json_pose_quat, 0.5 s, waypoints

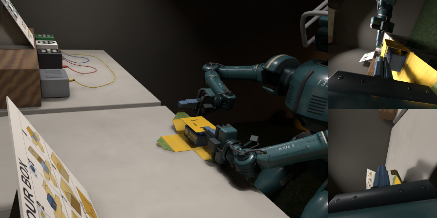R 542 -186 88, 100 0 0, 0 -36 -93, 0. L 539 5 65, 0 -100 0, -1 0 -100, 0. Base. Camera 1059 760 474, -40 -85 -36, -92 39 9
{"right": {"position": [0.542, -0.186, 0.088], "rotation": [0.400, -0.582, 0.400, -0.584], "gripper": 0.000}, "left": {"position": [0.539, 0.005, 0.065], "rotation": [0.001, 0.003, -0.707, 0.708], "gripper": 0.000}, "base": [0.000, 0.000, 0.000]}

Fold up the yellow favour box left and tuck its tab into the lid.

{"right": {"position": [0.542, -0.195, 0.082], "rotation": [0.287, -0.646, 0.286, -0.647]}, "left": {"position": [0.539, 0.006, 0.064], "rotation": [0.000, 0.002, -0.708, 0.707], "gripper": 0.001}}
